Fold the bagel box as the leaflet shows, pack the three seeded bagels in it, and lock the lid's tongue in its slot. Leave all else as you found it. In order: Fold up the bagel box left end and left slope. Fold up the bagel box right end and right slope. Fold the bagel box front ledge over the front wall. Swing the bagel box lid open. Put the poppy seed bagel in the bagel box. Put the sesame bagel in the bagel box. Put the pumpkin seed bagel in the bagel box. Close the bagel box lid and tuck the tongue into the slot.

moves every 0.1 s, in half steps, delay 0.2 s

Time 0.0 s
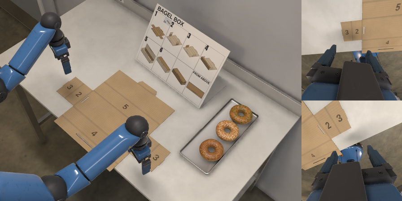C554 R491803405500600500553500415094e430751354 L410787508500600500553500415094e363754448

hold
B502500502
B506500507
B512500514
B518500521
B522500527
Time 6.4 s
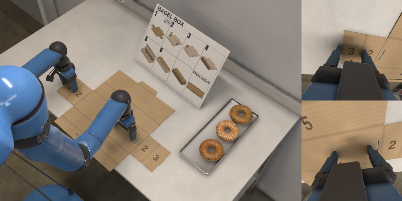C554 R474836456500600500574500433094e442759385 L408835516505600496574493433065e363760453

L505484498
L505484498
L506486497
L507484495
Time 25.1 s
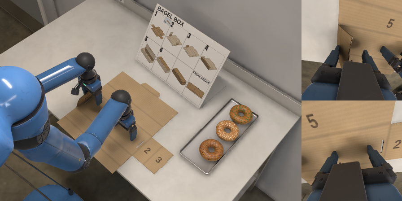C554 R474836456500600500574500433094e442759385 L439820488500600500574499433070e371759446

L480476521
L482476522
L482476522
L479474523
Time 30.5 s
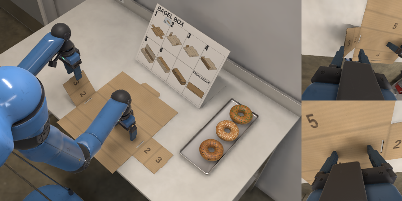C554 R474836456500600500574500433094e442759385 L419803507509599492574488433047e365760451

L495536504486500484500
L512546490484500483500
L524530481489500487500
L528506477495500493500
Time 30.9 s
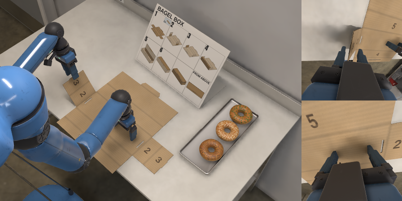C554 R474836456500600500574500433094e442759385 L416809510519597483572475435038e363760453

L530494473500500500500
L533490472505500507500
L535492473511500513500
L536496471514500516500
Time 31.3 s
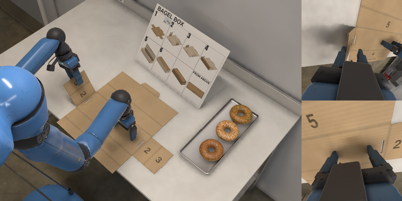C554 R474836456500600500574500433094e442759385 L422812504524594478570467436038e363760451

L537502468516500517500
L538508466516500517500
L537510468514500516500
L535512469513500514500
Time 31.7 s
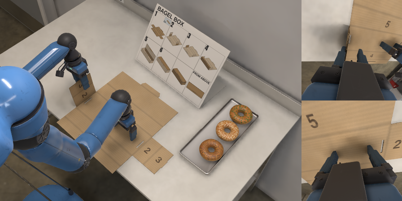C554 R474836456500600500574500433094e442759386 L430811498513599488573483434038e366760449

L535516469510500510500
L534518470506500506500
L521512482503500504500
hold
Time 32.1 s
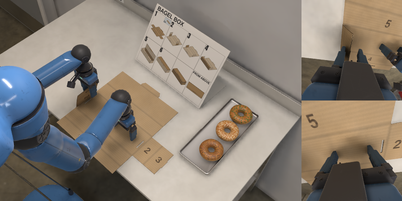C554 R474836456500600500574500433094e442759385 L437814490501600499574498433038e371759447

hold
hold
hold
L502502501
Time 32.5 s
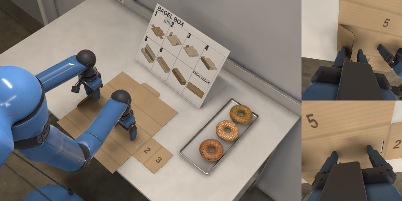C554 R474836456500600500574500433094e442759385 L440815488500600500574500433038e372759446

hold
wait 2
L513512493
L523522483
L526528480
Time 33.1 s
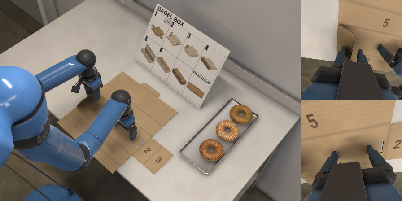C554 R474836456500600500574500433094e442759385 L440815488500600500574500433038e372759446

L523528483
L519528485
L516528488
L514528491
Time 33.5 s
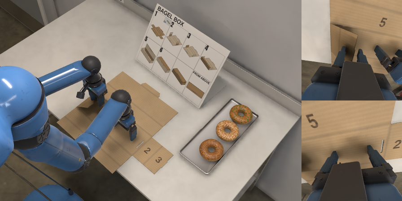C554 R474836456500600500574500433094e442759385 L445821484500600500574500433038e375758446

L511524492
L505514496
hold
hold
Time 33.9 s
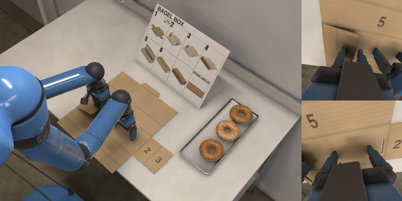C554 R474836456500600500574500433094e442759385 L448826481500600500574500433038e377758446

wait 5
L502502501
hold
hold
hold
hold
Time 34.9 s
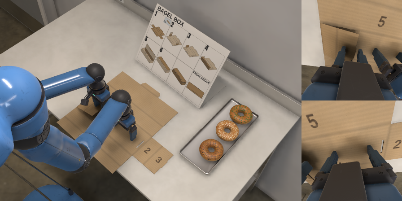C554 R474836456500600500574500433094e442759385 L448827481500600500574500433038e377758446

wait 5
L495482504497500496505
L488462510495500493507
L480456517490500490500
L474454523485500485521
L471456525481500481500
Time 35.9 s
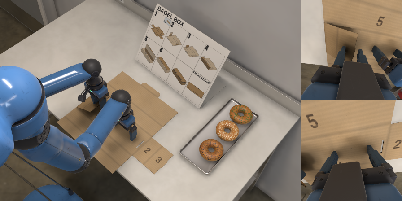C554 R474836456500600500574500433094e442759386 L446821482504600497574495433038e375759446

L469458529480500478538
L466466534478500477500
L464474538478500477526
L462484537478500477500
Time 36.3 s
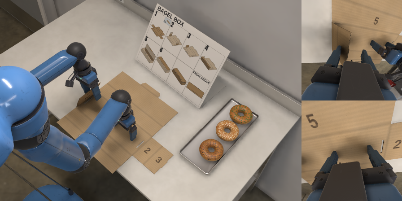C554 R474836456500600500574500433094e442759386 L439812488519597483572474435071e368760447

L462494537478500477504
L463506535480500478500
L468510531482500479500
L482508517489500487500
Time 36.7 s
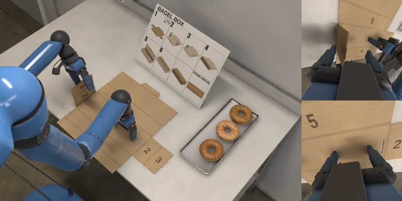C554 R474836456500600500574500433094e442759385 L431809496536587467565451441094e364760450

L496502507
hold
hold
hold
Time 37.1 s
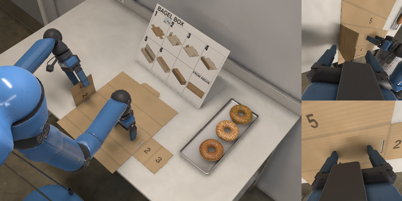C554 R474836456500600500574500433094e442759385 L427810499543582461560442445094e362760453

hold
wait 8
L509508496490502493500
L518514491483502484500
L524520488483500482500
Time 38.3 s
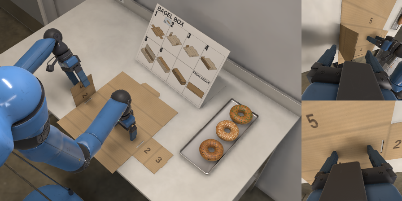C554 R474836456500600500574500433094e442759385 L427810499543582462561443445094e362760453

L527522483484500483496
L525514484487500486500
L519508485490500490491
L515508485495500493500
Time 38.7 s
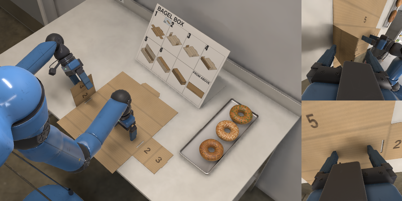C554 R474836456500600500574500433094e442759385 L432814496552570451552429452094e363759456

L512508486497500496500
L508508493498500499500
hold
hold
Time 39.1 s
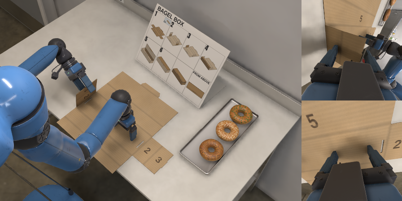C554 R474836456500600500574500433094e442759385 L435815493556565448547424456085e364759456

L500500500
hold
hold
hold
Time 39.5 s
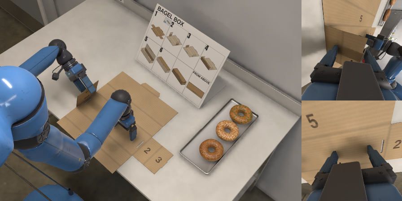C554 R474836456500600500574500433094e442759385 L436816492556564448547423456085e364759456

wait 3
L503506499498500499494
L504510500498500499497
L501512503
L494512506500498500509
L497514505504498502500
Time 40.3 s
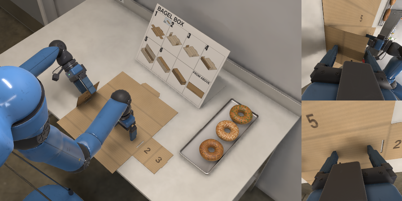C554 R474836456500600500574500433094e442759385 L436817492556564447547423457084e364758457

L502516501506500506500
L505514498507500508500
L506512497509500509500
L506512497510500510500
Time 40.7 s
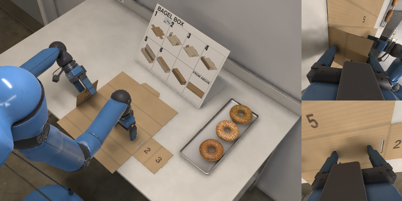C554 R474836456500600500574500433094e442759385 L435820493555566449549425455093e364759457

L505512498511500513500
L502514501516500517500
L498516504516500517500
L498514504510500512500
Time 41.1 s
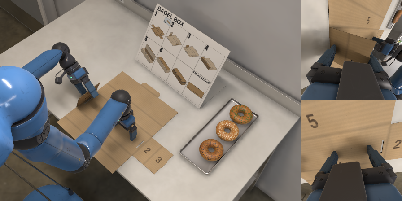C554 R474836456500600500574500433094e442759386 L437822492549574455555433450094e365759454

hold
hold
hold
hold
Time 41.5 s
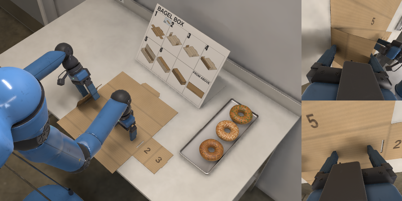C554 R474836456500600500574500433094e442759386 L437823492543581461559442445094e365759453

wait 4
L498504504498498499500
L499500502496498495500
L499494502490500490500
L496488503483500484500
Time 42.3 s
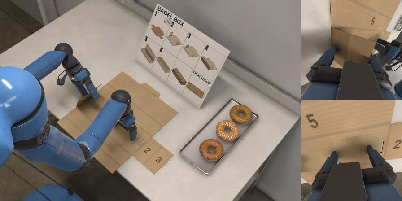C554 R474836456500600500574500433094e442759386 L437823492544580460559441445094e365759452

L497484505479500480500
L496484507480500478500
L496486507482500479500
L497492505484500483500
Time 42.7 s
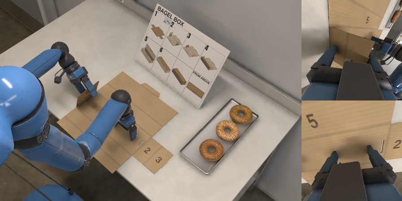C554 R474836456500600500574500433094e442759385 L436820492553570451552428453094e364759455

L500496504491500491500
hold
hold
hold
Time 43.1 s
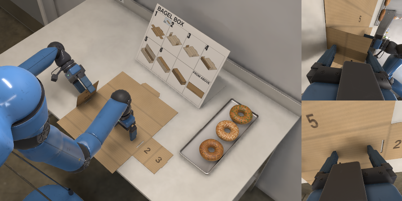C554 R474836456500600500574500433094e442759385 L435818493561557444542418461094e365758460

hold
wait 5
L504502497
L505506496
L501510498
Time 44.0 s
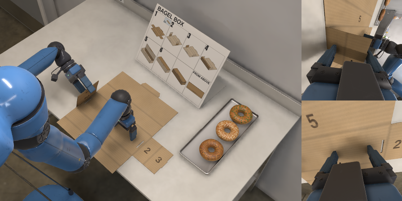C554 R474836456500600500574500433094e442759385 L435818493561557445542418461094e365758460

L496510503
L497504505502500501500
L498502504504500505500
L500504504507500508500
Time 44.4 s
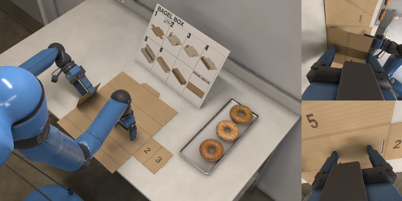C554 R474836456500600500574500433094e442759386 L435819493561557444542418461094e365758460

L501506503508500511500
L501506503508498511500
L500508504507498508500
L500510504507500508500
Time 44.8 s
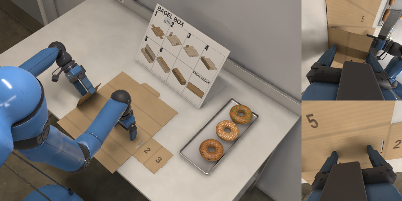C554 R474836456500600500574500433094e442759386 L435819493557563447546422457094e365758458

L499512506507500508500
L499512506505500507500
hold
hold
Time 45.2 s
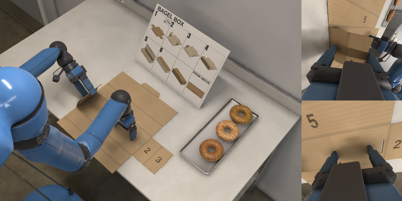C554 R474836456500600500574500433094e442759386 L435820493554567450549426454094e365758457

hold
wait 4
L499512506507498508500
L499516506510498512500
L500520504511498513500
